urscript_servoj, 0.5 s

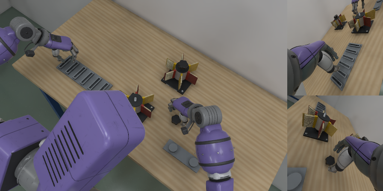R joints 93 39 -52 98 81 -75 -17, 547 -87 907, 0 0 -100, 41 91 0, 60, tips 15 9 125, 24 84 125, 7 84 125, -10 40 66. L joints 79 96 -41 105 112 -62 -28, 447 407 980, 0 0 -100, -82 58 0, 23, tips 15 -28 124, 24 -65 125, 7 -66 125, -10 -40 66. Torso joints 353. Base. Camera 115 -203 1852, 39 26 -88, 60 -80 3
servoj([1.6312, 0.6873, -0.9142, 1.7063, 1.4159, -1.3060, -0.3036]) # right
rq_move(97) # right
set_thumb([0.015, 0.009, 0.125]) # right
set_index([0.024, 0.084, 0.125]) # right
set_middle([0.007, 0.084, 0.125]) # right
set_ring([-0.010, 0.040, 0.066]) # right
servoj([1.3855, 1.6788, -0.7099, 1.8293, 1.9590, -1.0853, -0.4879]) # left
rq_move(195) # left
set_thumb([0.015, -0.028, 0.124]) # left
set_index([0.024, -0.065, 0.125]) # left
set_middle([0.007, -0.066, 0.125]) # left
set_ring([-0.010, -0.040, 0.066]) # left
set_torso([0.353])
set_base([0.000, 0.000, 0.0000])

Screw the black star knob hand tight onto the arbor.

servoj([1.5735, 0.6808, -0.9310, 1.6926, 1.3780, -1.2531, -0.3319]) # right
set_thumb([0.014, 0.010, 0.125]) # right
set_index([0.023, 0.084, 0.125]) # right
set_ring([-0.010, 0.040, 0.067]) # right
set_thumb([0.015, -0.027, 0.124]) # left
set_index([0.024, -0.066, 0.125]) # left
